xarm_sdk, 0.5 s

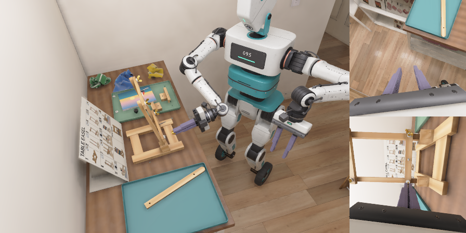R 629 -82 133, 85 -47 -22, -14 21 -97, 3. L 490 381 208, 26 -1 -97, -4 -100 0, 42. Base. Camera 1194 553 1042, -48 -54 -69, -69 72 -9
right.set_servo_cartesian([629.0, -81.8, 133.4, -103.0, 6.4, -120.6])
right.set_gripper_position(17)
left.set_servo_cartesian([490.1, 380.7, 208.3, -179.8, -15.0, -2.5])
left.set_gripper_position(278)
base.move(0.0, 0.0, 0.0)

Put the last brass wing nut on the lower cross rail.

right.set_servo_cartesian([649.4, -93.9, 128.6, -102.5, -1.5, -118.3])
right.set_gripper_position(27)
left.set_servo_cartesian([489.9, 380.7, 208.3, -179.8, -15.0, -2.5])
base.move(0.2, 0.0, 0.0)
